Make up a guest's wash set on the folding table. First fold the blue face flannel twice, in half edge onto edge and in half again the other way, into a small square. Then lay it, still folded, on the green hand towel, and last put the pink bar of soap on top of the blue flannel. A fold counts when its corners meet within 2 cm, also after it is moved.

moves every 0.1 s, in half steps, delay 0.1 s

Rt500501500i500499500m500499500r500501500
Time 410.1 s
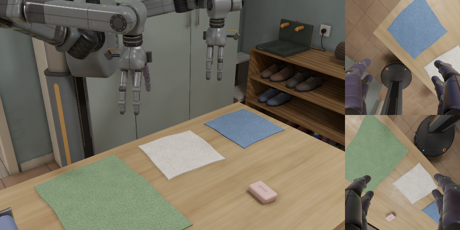C528 R469624517500600500513500599151t522413676i522587676m478587676r478413676e364555532 L541633609500600500487500401151t522588676i522412676m478412676r478588676e510582709

R512504510500498500500t500509500i500491500m500491500r500509500 L508498516500496500500
R535510525500492500500t500512500i500488500m500488500r500512500 L519498539500492500500
R557514540500488500500t500506500i500499500m500499500r500501500 L532496565500486500500
R574518554500484500500t500507502i500488503m500488503r500512503 L540496585500482500500
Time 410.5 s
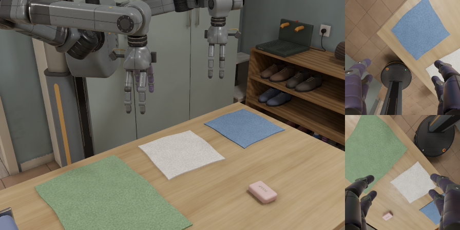C528 R476626521500600500508500600135t522423676i522578676m478578676r478422676e370556528 L545633617500600500493500400151t522588676i522412676m478412676r478588676e510582716

R580522558500484500500t500498500i500497500m500497500r500503500 L543494593500480500500
R580522558500484500500t500500499i500498499m500498499r500502499 L539494591500480502500
R571520550500484498500t500500499i500502498m500502498r500498498 L530492583500482502500
R559518540500486498500t500512502i500484502m500484502r500516502e567534466 L522494569500484500500
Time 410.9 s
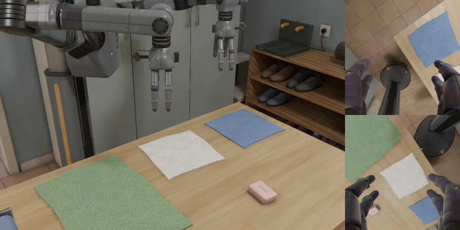C528 R491630532499600500497500600132t522423676i522574677m478574677r478426677e384559520 L553632634500600500506500400151t522588676i522412676m478412676r478588676e509582727

R549514537500490498500t500502499i500500499m500500499r500500499e559534472 L516496560502486500500
R547512533500490498500t500498499 L516496558502488500500
R547512533500490498500r500492498 L516496558502488500500
R547512535500490498500e548462515 L514496560500488500500
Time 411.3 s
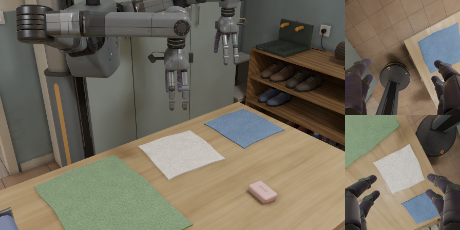C528 R504634541499600500488500599128t522426676i522573676m478573676r478427676e402563514 L558631649500600500518500402151t522588676i522412676m478412676r478588676e505583740

R547510535500490498500e549438531 L512496560500488500500
R553512539500488498500e559432540 L512494568500486500500
R565516546502486498500e573448538 L512494582500484500500
R575520552502484498500 L513494594500482500500
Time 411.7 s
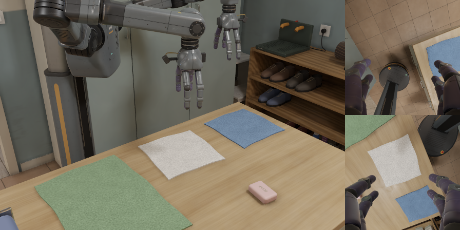C528 R516637550499600500478500598130t522425676i522574676m478574676r478426676e417550522 L560630665501600499528499404151t522588676i522412676m478412676r478588676e501584750

R580522556500484498500 L511494600502480502500
R582522558500482498500 L507494602502480502500
R584522558502482496500 L501494602500480500500e458498557
R582522558502482496500e587520526 L497494602500480500500
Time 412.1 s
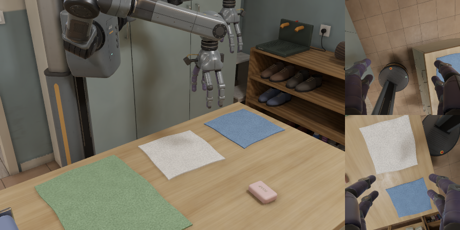C528 R535642562499600500466500594130t522425676i522574676m478574676r478426676e438546531 L562629687500600500543500410151t522588676i522412676m478412676r478588676e492585764

R582520558500482498500e586542514 L493492602500480500500
R584522556500484498500e585548518 L493494602502480502500
R584522556500484496500e581546528 L491494602502480502500
R578520554500484496500e573538536 L487494596500482502500
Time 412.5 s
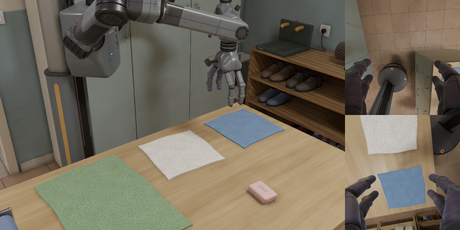C528 R550647573499600500455500589130t522425676i522574676m478574676r478426676e453553534 L561627707500600500555500416151t522588676i522412676m478412676r478588676e484586773

R569516550500484498500e565528542 L484494586500484500500
R563514544500486498500e559542532 L484494576502486500500
R555514536500488496500e550564515 L486494566502488500500
R545514527500490496500e538570503 L490496554500490502500
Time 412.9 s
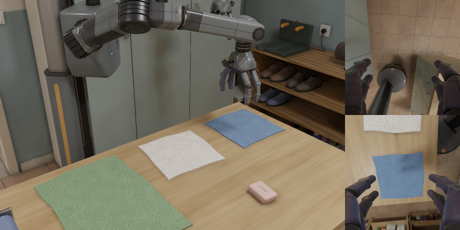C528 R567651585499600500444500583130t522425676i522574676m478574676r478426676e472567542 L558626728501600500565499424151t522588676i522412676m478412676r478588676e472588783

R526506515e522548499 L493498532500494502500
R510500506500498498500e504516498
hold
hold
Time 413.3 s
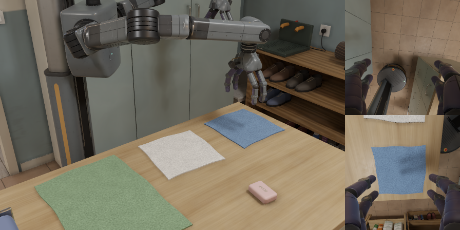C528 R570652587500600500442500582130t522425676i522574676m478574676r478426676e475573543 L557626732500600500567500426151t522588676i522412676m478412676r478588676e470589784

hold
hold
R500500500
hold
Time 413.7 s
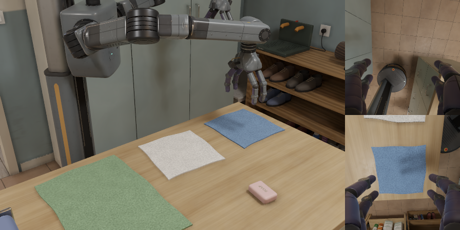C528 R571652587500600500442500582130t522425676i522574676m478574676r478426676e475573543 L557626732500600500567500426151t522588676i522412676m478412676r478588676e470589784

R498498496
R498496494500500498500
R500494490 L500500500
R500492488500502498500
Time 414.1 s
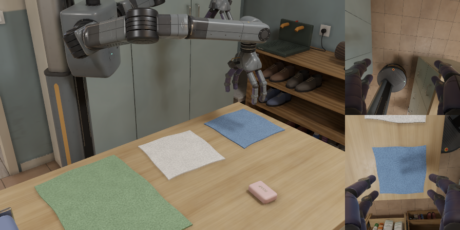C528 R570651586501600500442501582130t522425676i522574676m478574676r478426676e474572542 L557626732500600500567500426151t522588676i522412676m478412676r478588676e470589784

R498490486500502496500e488486492
R498490484500502496500e486486490
R497488480500502496500e486488490
R497488478500502496500e484488488
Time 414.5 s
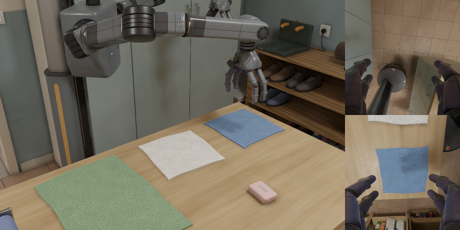C528 R570649583504600500443502582130t522425676i522574676m478574676r478426676e472570540 L557626732500600500567500426151t522588676i522412676m478412676r478588676e470589784

R497484476502502496500e482486487
R495484474502502496500e478484485
R495482472500504494500e478484485
R493482470500504494500e476484485
